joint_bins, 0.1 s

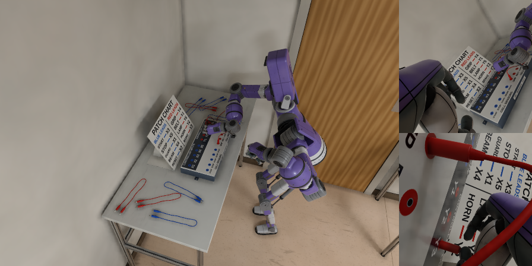R joints 91 36 -101 120 -6 -100 32, 517 -157 92, 50 -75 -44, 83 55 0, 5, tips 16 32 107, 19 58 108, 6 45 63, -10 43 56. L joints 148 103 -73 106 134 -97 -27, 285 381 419, 16 -21 -96, -59 76 -27, 11, tips 17 -28 107, 17 -66 108, 7 -44 74, -10 -40 66. Torso joints 445. Base. Camera 499 1285 1466, 3 -71 -70, -100 -4 -1

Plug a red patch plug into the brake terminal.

134 129 134 134 139 123 121 32 128 130 127 128 128 128 128 129 129 128 126 129 128 128 128 128 128 128 128 30 128 128 128 128 128 128 128 128 128 128 128 128 128 128 128 128
